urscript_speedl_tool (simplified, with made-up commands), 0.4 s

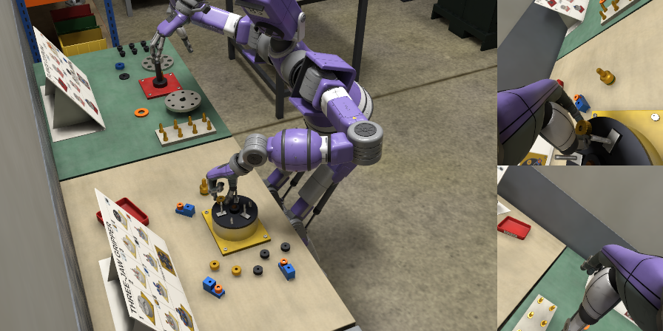R -267 880 1648, 0 100 0, -90 0 -43, 96, tips 15 -12 123, 21 106 124, 4 106 125, -13 107 122. L -107 1121 1206, -11 97 -22, 88 -1 -48, 11, tips 14 -28 124, 15 -64 126, 7 -44 66, -10 -41 58. Base. Camera 1211, -1 64 77, 100 2 0

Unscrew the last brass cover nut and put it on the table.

right: speedl(in_tool([0.000, 0.000, 0.000, 0.00, 0.00, 0.00]), a=5)
right: rq_move(0)
right: set_thumb([0.000, 0.000, 0.000])
right: set_index([0.000, 0.000, 0.000])
right: set_middle([0.000, 0.000, 0.000])
right: set_ring([0.000, 0.000, 0.000])
left: speedl(in_tool([-0.001, -0.003, -0.001, -0.37, -0.01, -1.54]), a=5)
left: rq_move(255)
left: set_thumb([0.004, -0.002, -0.001])
left: set_index([0.000, 0.000, 0.000])
left: set_middle([0.000, 0.000, -0.003])
left: set_ring([0.000, 0.000, 0.000])
set_base([0.000, 0.000, 0.000])
